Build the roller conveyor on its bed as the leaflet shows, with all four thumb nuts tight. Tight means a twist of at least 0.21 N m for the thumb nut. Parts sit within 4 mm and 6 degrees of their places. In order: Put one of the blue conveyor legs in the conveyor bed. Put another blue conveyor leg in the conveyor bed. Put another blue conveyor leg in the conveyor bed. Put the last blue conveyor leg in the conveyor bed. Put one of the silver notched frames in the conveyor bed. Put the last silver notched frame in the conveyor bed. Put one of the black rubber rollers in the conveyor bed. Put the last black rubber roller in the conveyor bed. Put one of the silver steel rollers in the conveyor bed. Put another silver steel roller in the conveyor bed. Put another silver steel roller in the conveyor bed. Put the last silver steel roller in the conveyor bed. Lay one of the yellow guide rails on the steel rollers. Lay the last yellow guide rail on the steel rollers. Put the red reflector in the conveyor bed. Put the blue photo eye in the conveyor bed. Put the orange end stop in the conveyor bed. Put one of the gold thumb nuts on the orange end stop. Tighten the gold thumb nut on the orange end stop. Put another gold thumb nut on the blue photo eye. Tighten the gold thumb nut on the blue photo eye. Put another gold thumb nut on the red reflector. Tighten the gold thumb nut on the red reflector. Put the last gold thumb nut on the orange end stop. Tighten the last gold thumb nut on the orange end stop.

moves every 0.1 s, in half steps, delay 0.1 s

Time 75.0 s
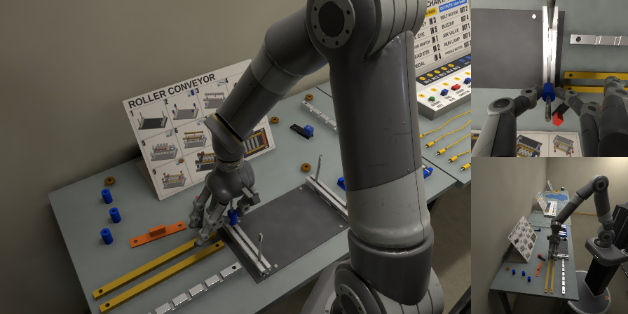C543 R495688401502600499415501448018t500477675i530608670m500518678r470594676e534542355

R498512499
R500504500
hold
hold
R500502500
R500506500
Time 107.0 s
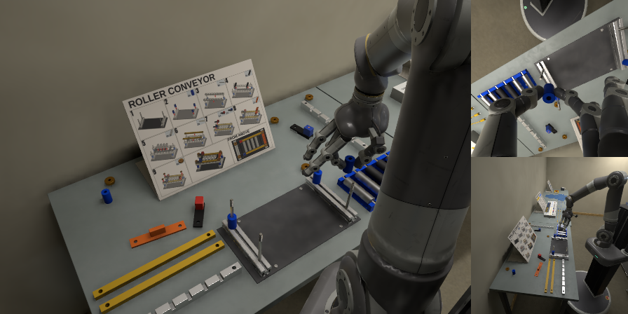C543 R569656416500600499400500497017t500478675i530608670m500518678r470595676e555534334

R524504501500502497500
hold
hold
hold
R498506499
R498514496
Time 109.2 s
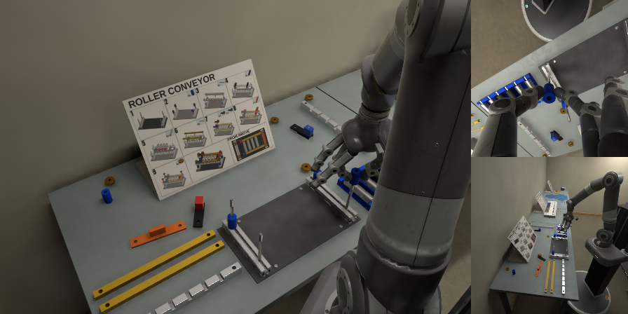C543 R572666415501600499400501498017t500478675i530608670m500519678r470595676e555535340

R500506500
R500506500
R501506498
hold
R500500500
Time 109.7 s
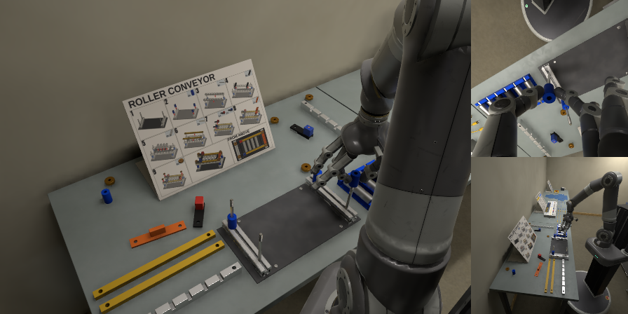C543 R572668415501600499400501498017t500478675i530608670m500519678r470595676e555536341

hold
hold
R500506500
R500514500
R500516500
R500514500
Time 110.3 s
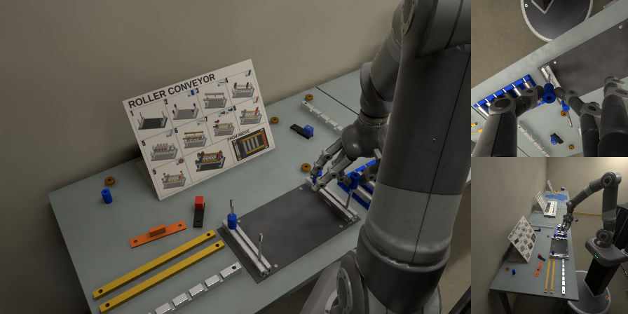C543 R572670415501600499400501498017t500478675i530608670m500519678r470595676e555536343

R500514500
R500514500
R502518501
R502524501
R500528500
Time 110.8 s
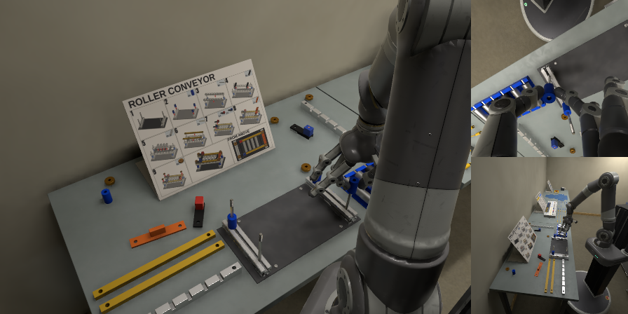C543 R573675415501600499400501498017t500478675i530608670m500519678r470595676e555537347

R500526500
R500526500
R500526500
R500526500
R500526500
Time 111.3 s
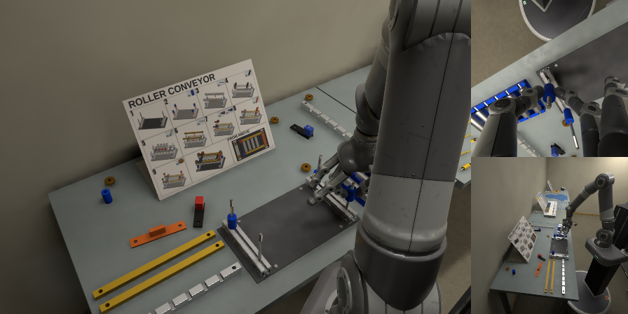C543 R573683415501600499400501498017t500478675i530608670m500519678r470595676e555539353

R500526500
R500526500
R499526502
R499526502
R500518500
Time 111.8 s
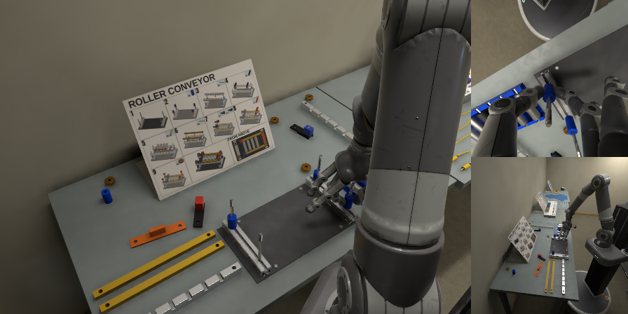C543 R572690415501600499400501498017t500478675i530608670m500519678r470595676e555542359

R500510500
R500508500
R500508500
hold
Rt500506498m500490497
Rt500502499m500497499
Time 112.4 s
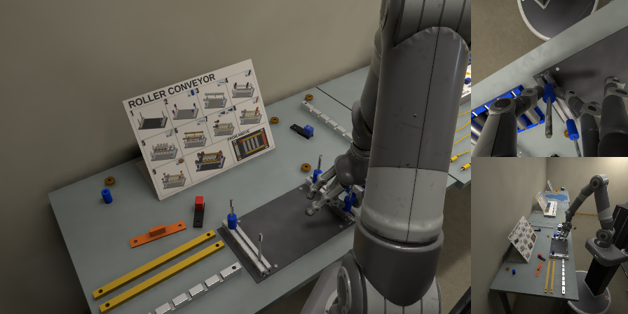C543 R573692415501600500400501498017t500478675i530608670m500518678r470595676e556542360

Rt500499500m500501500
Rt500498500m500502500
Rt500497500m500503500
Rt500496500m500504500
R500500500t500488500i500508494m500512500r500514493
Rt500491500m500510500r500520489
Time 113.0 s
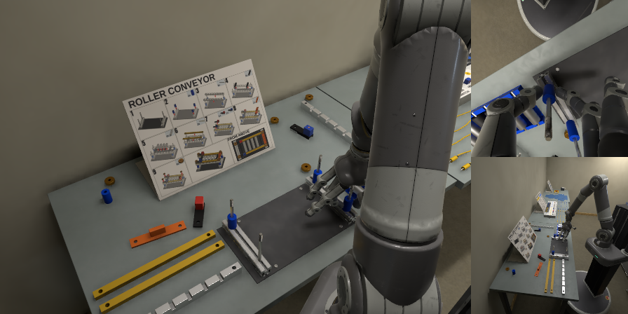C543 R572692415501600499400501498026t500474675i530608670m500523678r470595676e556542361

Ri500509493r500520488
Ri500510492m500503500r500515489
Rt500499500i500508493r500511491
Ri500506495
hold
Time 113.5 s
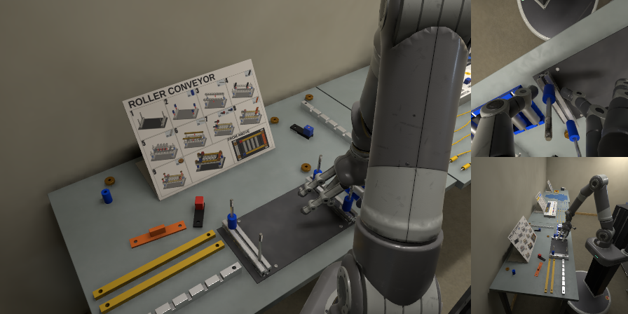C543 R573692415501600499400501498043t500466676i530622659m500532678r470622659e556542361

Ri500503497r500502498
hold
R500494500
R502466501i500503497
R502436501i500504496
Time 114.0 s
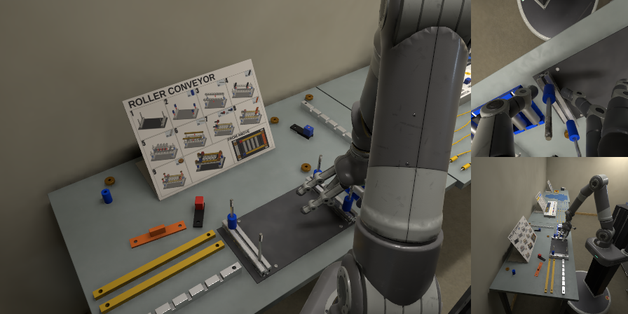C543 R573691415501600499400501498043t500466676i530622660m500532678r470624657e556541358

R500424500
R500422500
R502422501
R501426498497500500500
R500456497
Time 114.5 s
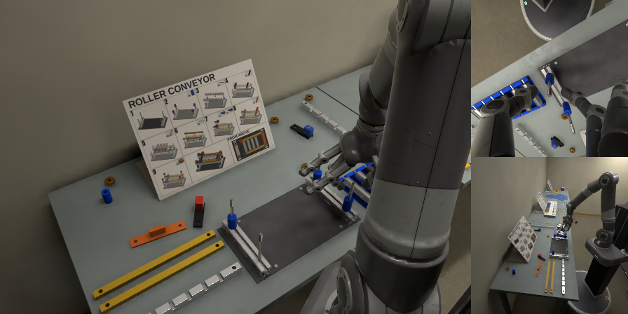C543 R573670415501600500400501497043t500466676i530622660m500532678r470624657e555536341

R500486500
hold
hold
R455496495500492500500
R412492492500484500500
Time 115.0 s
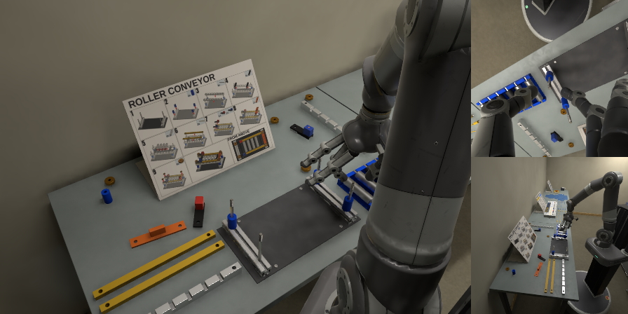C543 R572666415501600499400501497043t500466676i530622660m500532678r470624657e554535339

R396488490498480499500
R401488491500480500500
R402488492499480502500
R401486491499480502500
R399488492499482502500
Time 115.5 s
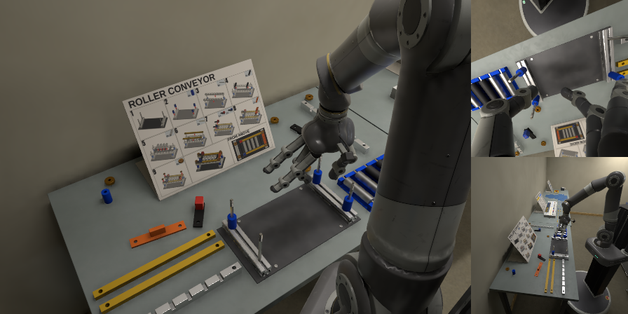C543 R544663412502600499402501478043t500466676i530622660m500532678r470624657e551534334

R402492492499482502500
R405498494499484502500
R407502498502488501500
R409504500502488501500
R412502499499488502500
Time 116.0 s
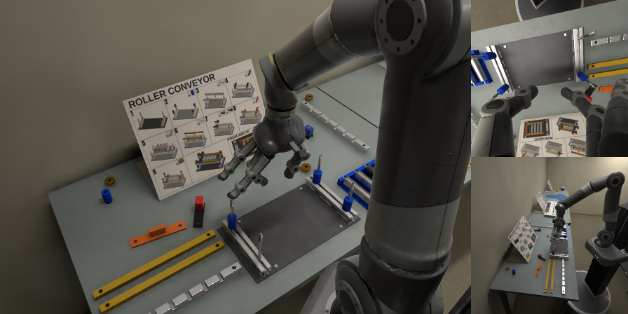C543 R518662410502600499407502464044t500466676i530622660m500532678r470624657e546535337

R413502501499490502500
R413500501500490503500
R410502501500488503500
R410502501502488501500e476512534
R410504501500490500500
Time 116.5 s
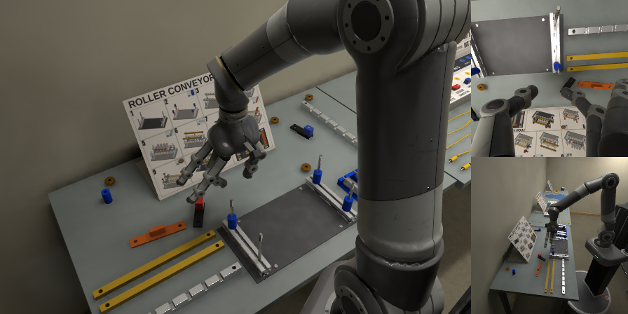C543 R493662410502600499411501454044t500466676i530622660m500532678r470624657e538538345

R410502501499490502500
R410502501500488503500
R413504501502488501500
R413504501502490501500
R412504502500490503500
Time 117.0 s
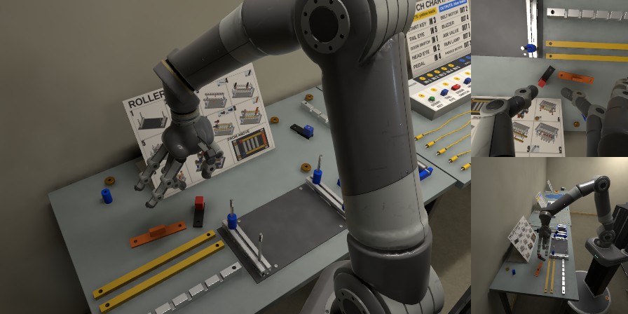C543 R468663411502600499416501445044t500466676i530622660m500532678r470624657e528543355

R414514509499490502500
R416526516500492500500
R416532523502494501500
R415532525502496501500
R416530523502496501500
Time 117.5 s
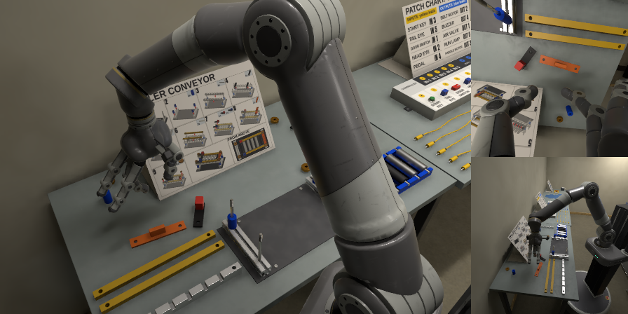C543 R444669415503600499421501439044t500466676i530622660m500532678r470624657e512555365

R417528521500494503500
R418528520500494503500
R420530521502494501500
R419532523502494501500
R422532522
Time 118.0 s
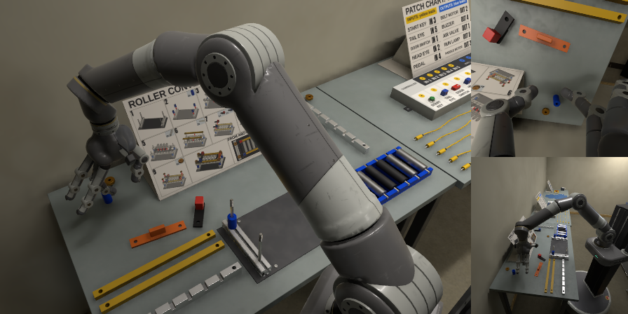C543 R421677420503600499424501435044t500466676i530622660m500532678r470624657e496573373

R445528525503498502500
R466526524
R476524527500498503500
R476526527
R476526527
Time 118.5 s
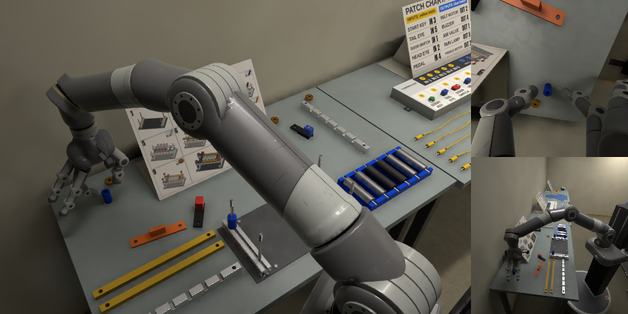C543 R409685427502600499425501433044t500466676i530622660m500532678r470624657e487589377

R479522524
R488514516
hold
hold
hold
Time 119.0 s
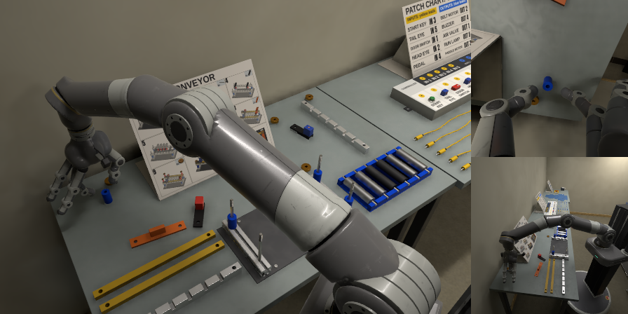C543 R405689431502600499425501433044t500466676i530622660m500532678r470624657e484596378

hold
hold
hold
R499498502
hold
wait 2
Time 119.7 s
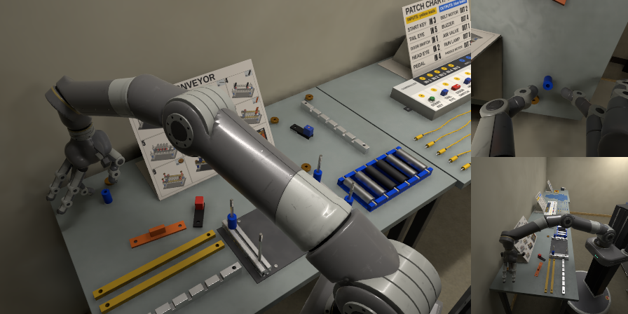C543 R405689431502600499425501433044t500466676i530622660m500532678r470624657e484596378

R502512501
R502522501
R502526501501502498500
R499524502
R500524500502500501500
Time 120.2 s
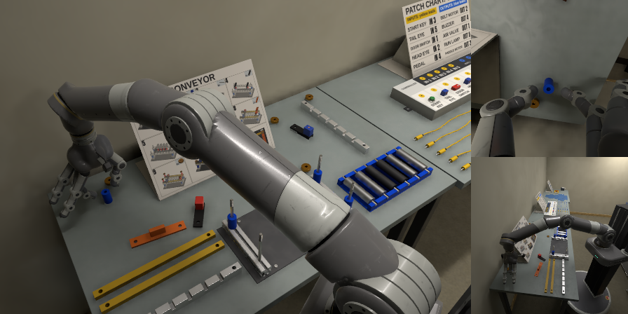C543 R405694432502600500425502434044t500466676i530622660m500532678r470624657e483599379

R500524500
R501522498
R500520497
R498512499
hold
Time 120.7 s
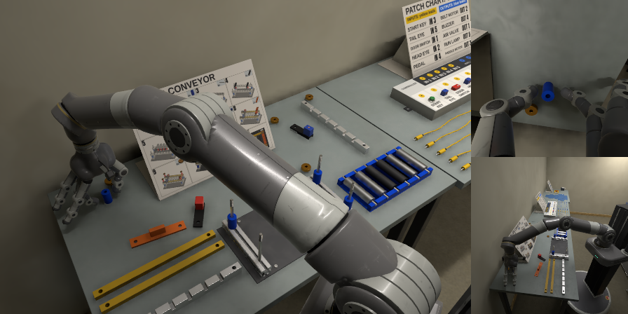C543 R405700431502600500425501434044t500466676i530622660m500532678r470624657e483601379

hold
Rt500503500i500503497m500496500
Rt500504500m500495500
Rt500504500
Rt500504500m500495500
Rt500504500m500495500
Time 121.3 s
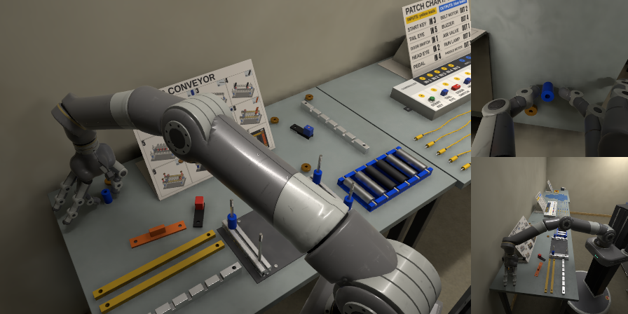C543 R405699431502600500425501434034t500470675i530621660m500527678r470624657e483601379

Rt500504500m500495500
Rt500504500m500495500
Rt500504500m500495500
Rt500504500m500495500
Rt500504500m500495500
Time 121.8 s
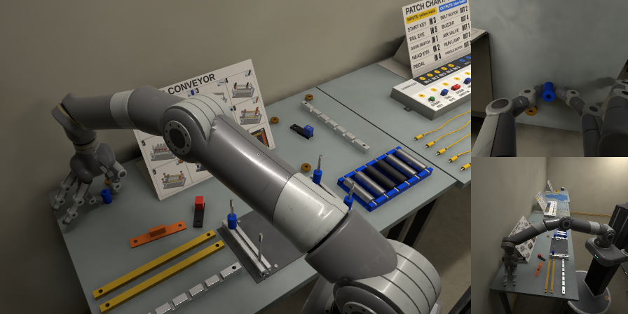C543 R405699431502600500425501434021t500476676i530621660m500520678r470624657e483601379

Rt500499500m500499499
Rt500503499i500502498m500494497r500498502
Rt500507497i500499501m500488495r500494505
Rt500509497i500495504m500486495r500493506
Ri500493506r500492506
R502496501i500492506m500488496r500492506
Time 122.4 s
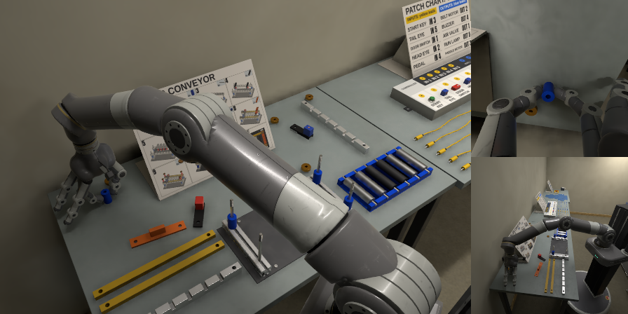C543 R405699431502600500425501434019t500476675i530617664m500518677r470619662e483601379

R502480501i500493505r500492506
R502462501r500492505
R502454497i500499501r500492505
R505454491r500492505
R506454489r500492505
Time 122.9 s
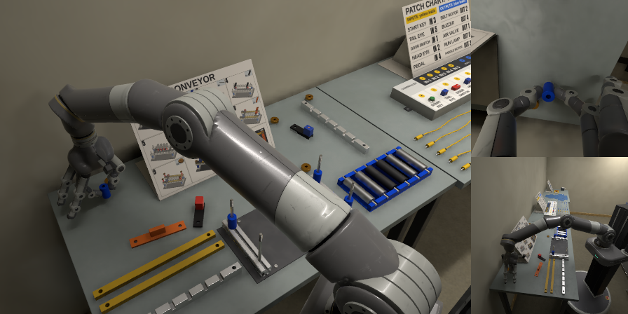C543 R405691431501600500425501434019t500476675i530607671m500518677r470607670e484595378

R510458487r500492504
R526458477r500493503
R541454464498502499500
R548450459r500497502
R546454460498502499500
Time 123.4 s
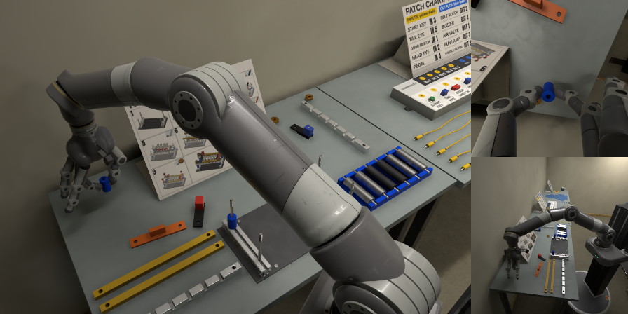C543 R412679424501600500424501434019t500476675i530608670m500518677r470596675e492577373

R547458463
R550458463498502499500
R551456461
R552458460498502499500
R563470458498504499500
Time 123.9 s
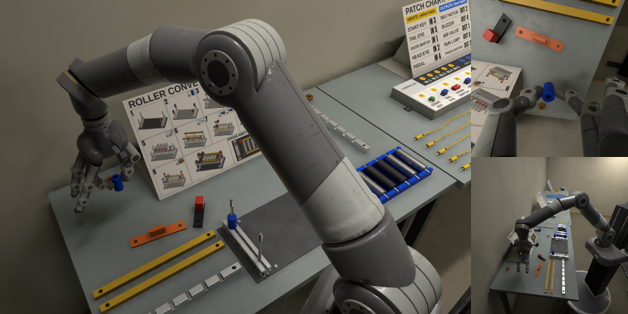C543 R426667414501600500424501436018t500476675i530608670m500518677r470595677e505559365

R576482458
R583486456498502499500
R584486454500504497500
R584486454
R584484454498502499500
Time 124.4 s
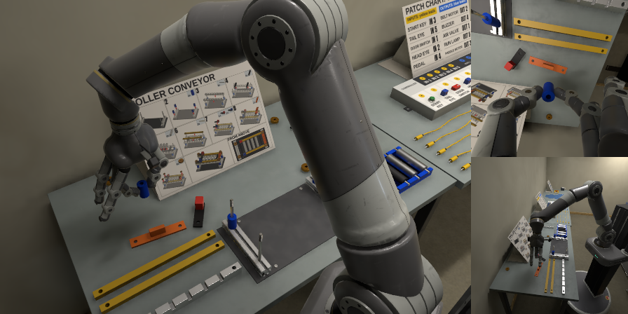C543 R447662401502600500421501438018t500476675i530608670m500518677r470595677e521545353

R586484455498504499500
R586484455
R583486456498502499500
R584488454498504499500
R584488454
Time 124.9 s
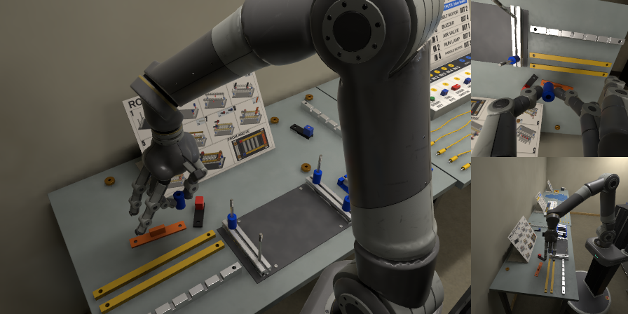C543 R471658389501600500420501440018t500476675i530608670m500518677r470595677e538535336

R580488459
R550492475498502496500
hold
hold
hold
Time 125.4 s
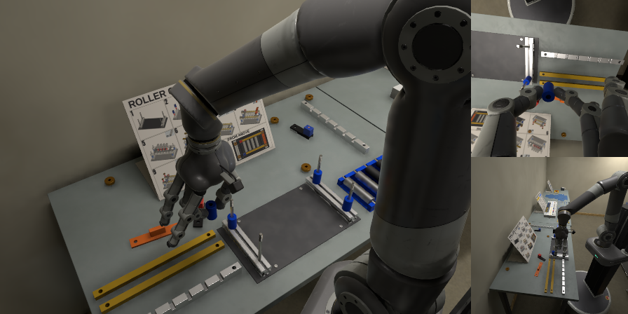C543 R484656382502600499419501442018t500476675i530608670m500518677r470595677e545533327

R501498498
hold
Re505510494
Re509518489
R500498500e511524486
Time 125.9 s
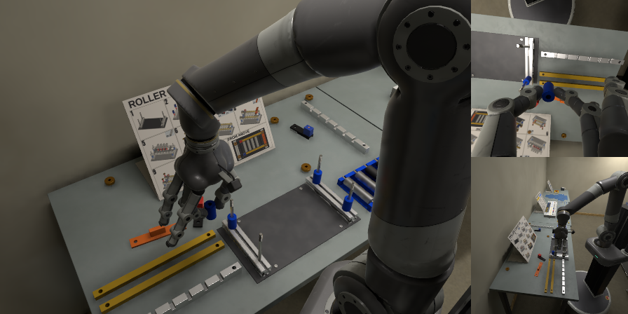C543 R484656382502600499419502442018t500476675i530608670m500518677r470595677e546536326

R499496502e511528483
Re511532483
Re512534484
Re512538484
Re511540483
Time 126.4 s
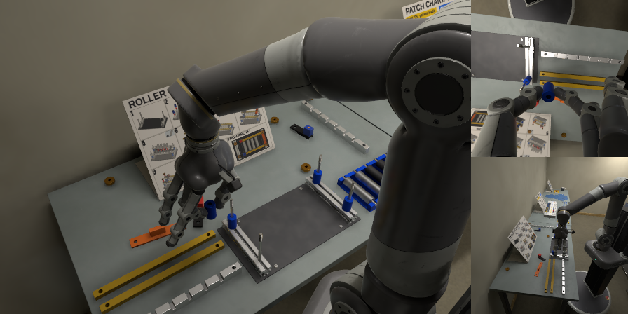C543 R484656382502600499419501442018t500476675i530608670m500518677r470595677e549545321

Re510538485
R502500501500500500500e510536487
Re509534489
Re506532492
Re505526494
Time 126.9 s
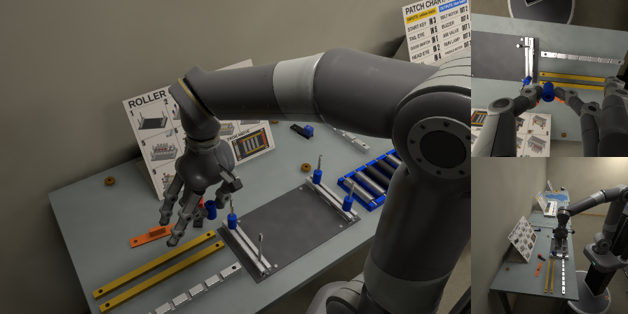C543 R485656382502600499419501442018t500476675i530608670m500518677r470595677e551555318

R500502500e502520497
R499502502
hold
hold
hold
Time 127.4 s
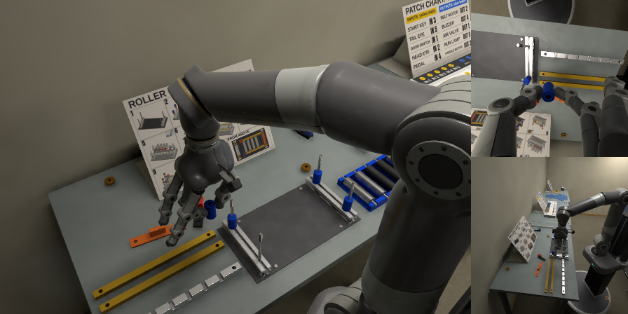C543 R484656382502600499419501442018t500476675i530608670m500518677r470595677e552557317

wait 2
R502500501
R503500502 B500500501
B500500503
R502500501500502500500 B500500505
R502500501 B500500506
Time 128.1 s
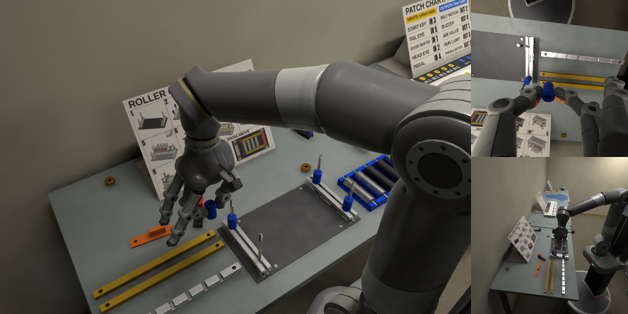C543 R484656382502600499419501441018t500476675i530608670m500518677r470595677e552557317

R505500504 B500500506
R505500507500502500500 B500500507
R507500508 B500500509
R507500508500502500500 B500500510
R508500509500504500500 B500500511
